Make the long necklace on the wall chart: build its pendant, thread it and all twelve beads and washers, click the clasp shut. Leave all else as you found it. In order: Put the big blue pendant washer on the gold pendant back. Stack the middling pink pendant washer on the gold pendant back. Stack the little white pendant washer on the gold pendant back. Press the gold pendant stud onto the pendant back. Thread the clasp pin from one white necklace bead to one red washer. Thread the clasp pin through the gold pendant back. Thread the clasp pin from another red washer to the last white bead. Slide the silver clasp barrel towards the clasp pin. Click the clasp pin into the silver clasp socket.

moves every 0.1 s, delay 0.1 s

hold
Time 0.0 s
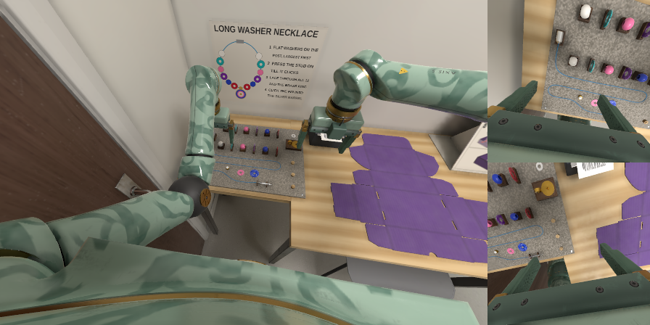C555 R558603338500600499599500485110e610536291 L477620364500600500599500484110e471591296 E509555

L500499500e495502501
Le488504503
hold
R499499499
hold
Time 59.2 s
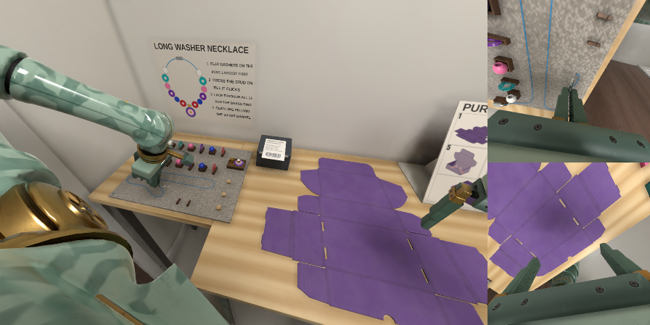C542 R592571285500600499579500438110e620521219 L428601348467594507478500403005e397504314 E538542

L454494525
L456497528
L460500534
L466504539
L472507542e495525513
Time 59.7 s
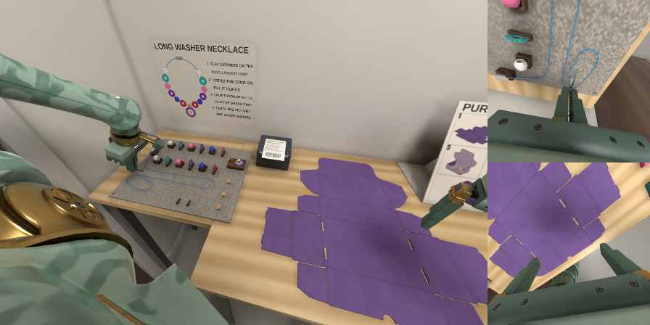C542 R592571285500600500579500438110e620521219 L406601365467594507478499403005e394506311 E538542

L478509541
L488510537
L498510532
L505509528
L507508523
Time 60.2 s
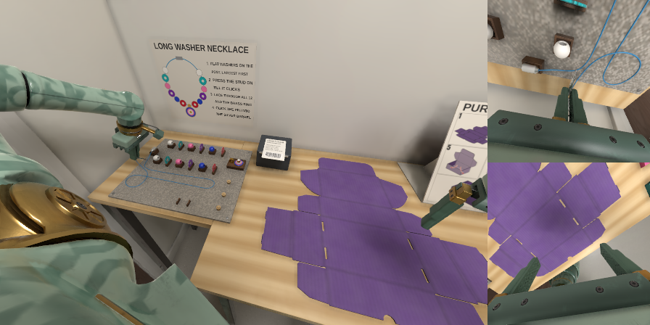C542 R592571285500600500579500438110e620521219 L401606382467594507478499403005e393518318 E538542

L505505513
L502502504
hold
hold
hold
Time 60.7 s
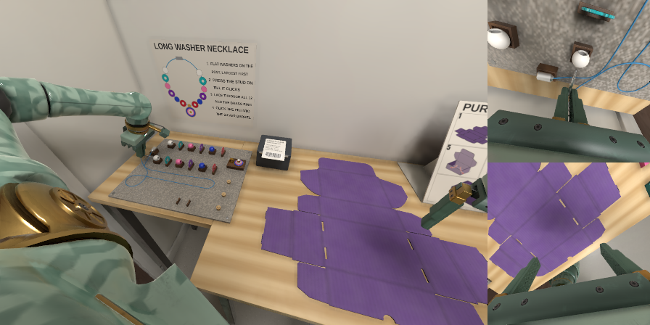C542 R592571285500600499579500438110e620521219 L403608387467594507477500403005e394526322 E538542

hold
L507500498
L514500497
L517500496
L516499496
L516500495
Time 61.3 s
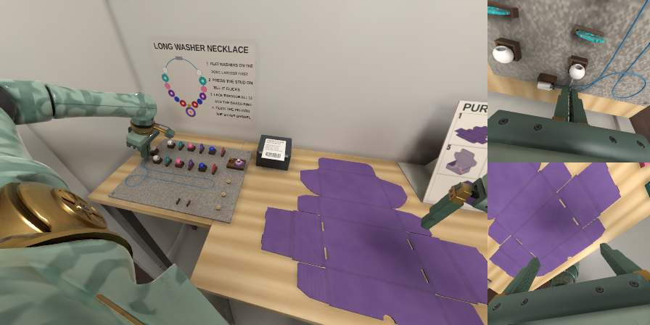C542 R592571285500600499579500438110e620521219 L409608385466594508477500403005e394528323 E538542

L515501495
L509501497
L503501499500500500516
L501500500
hold
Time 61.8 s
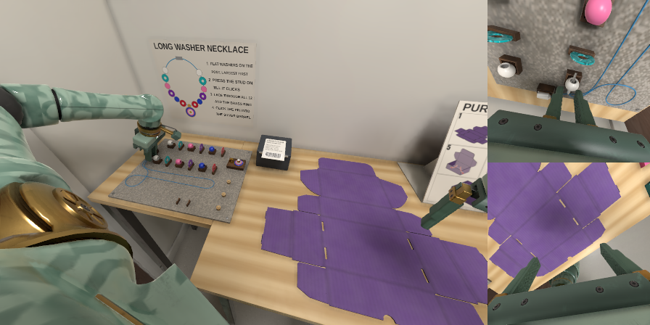C542 R592571285500600499579500438110e620521219 L413608384466594508477500403020e394530323 E538542

hold
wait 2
L498501499498500493493
L497503500496500485500
L495503500495500479500
L495503500494500476500
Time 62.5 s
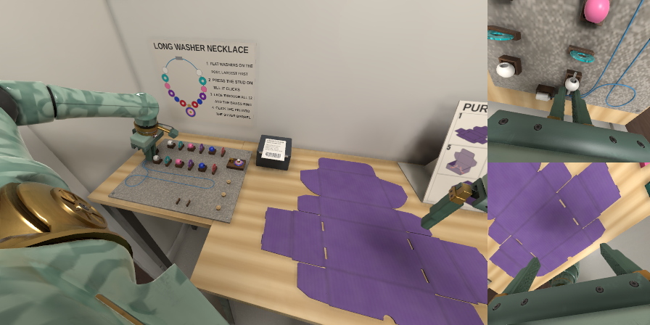C542 R592571285500600499579500438110e620521219 L413609384480598504477499403014e393527322 E538542

L495501501495500477500
L497501501497500482500
L498500501498500491500
L499499500499500497487
L500499499
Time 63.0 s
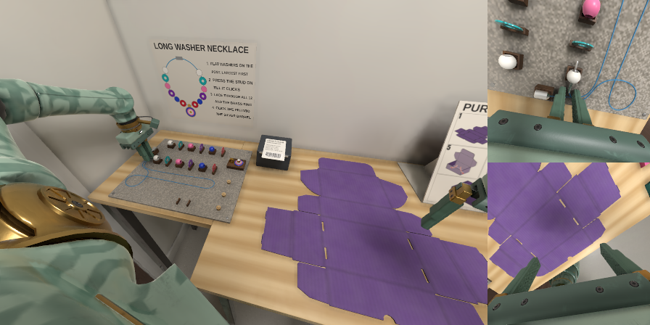C542 R592571285500600499579500438110e620521219 L411610385510599497477499403014e392528320 E538542

hold
hold
hold
hold
L502497499502500507500
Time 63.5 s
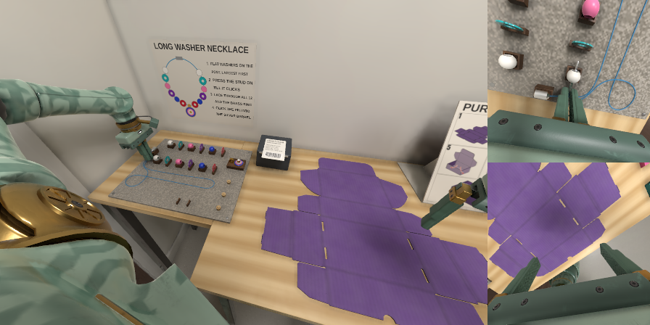C542 R592571285500600499579500438110e620521219 L411610384510599497477499403005e392527320 E538542

L504495499503500513500
L508496498503500511500
L510497497502500507500
L507499498501500504500
L503499499501500504527
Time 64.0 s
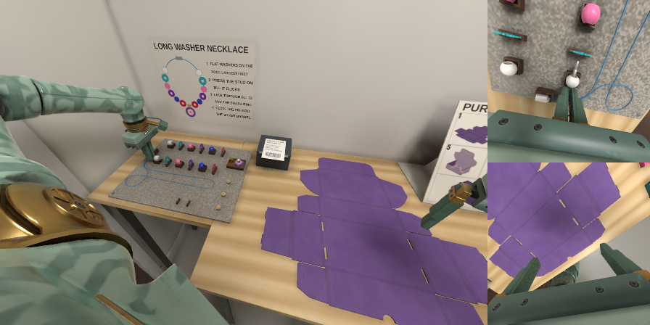C542 R592571285500600499579500438110e620521219 L414608384494600501477500403005e393525321 E538542

L501500500
hold
hold
L501500499
L510501496501500503500
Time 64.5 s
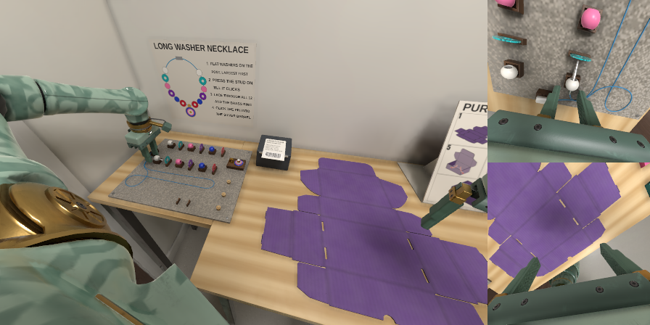C542 R592571285500600499579500438110e620521219 L415608384492600502477500403032e393526321 E538542

L520501494502500507500
L522501495502500508500
L518501496501500506500
L510501497
hold
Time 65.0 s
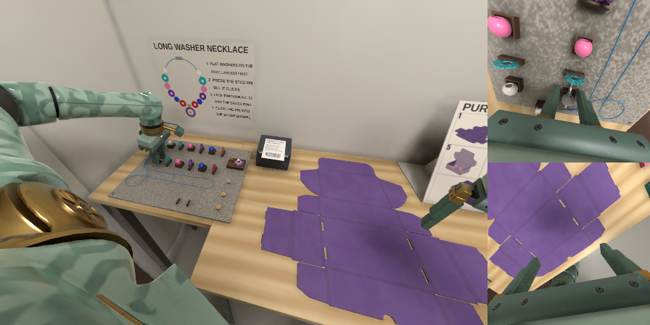C542 R592571285500600499579500438110e620521219 L423609381482598504477499403032e394530323 E538542

hold
hold
L501500500500500500469
hold
hold
hold
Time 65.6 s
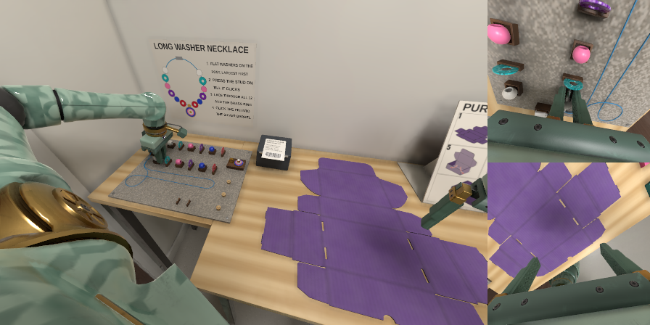C542 R592571285500600499579500438110e620521219 L424609381482598504477499403005e394531324 E538542

hold
hold
hold
hold
L500498499499500495500
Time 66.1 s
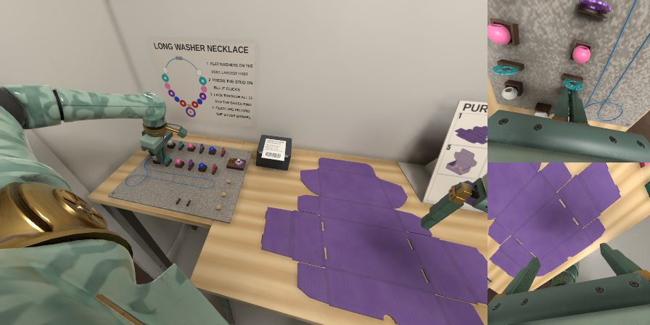C542 R592571285500600499579500438110e620521219 L424609381482598504477499403005e394531324 E538542

L500498499498500490500
L500497499497500488500
L501497499497500488500
L507498498
L512499497
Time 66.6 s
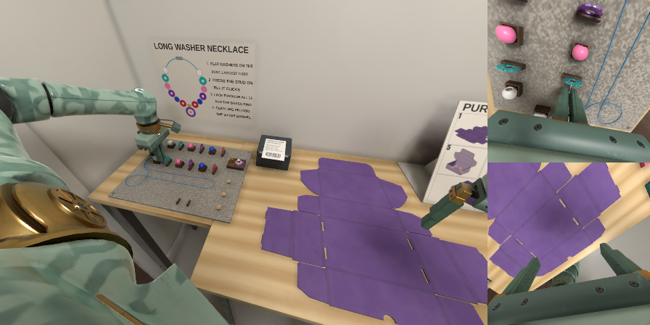C542 R592571285500600499579500438110e620521219 L424609381497600500477499403005e394527322 E538542

L509500498501500502500
L504500499501500503510
L500500500500500502509
hold
hold
